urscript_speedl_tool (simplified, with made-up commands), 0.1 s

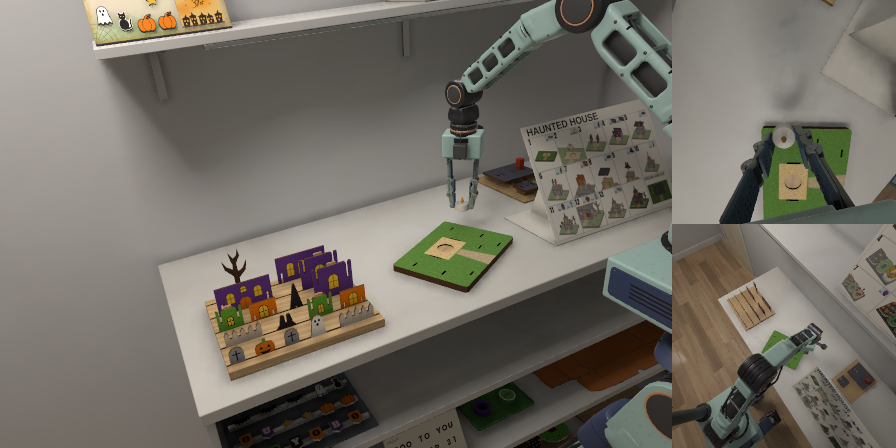R 277 561 1228, 0 100 0, 92 0 -38, 35. Base. Camera 650, -4 44 90, 100 10 0

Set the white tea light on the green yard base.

speedl(in_tool([-0.227, -0.043, -0.001, -0.02, 0.06, 0.07]), a=5)
rq_move(201)
set_base([0.000, 0.000, 0.00])
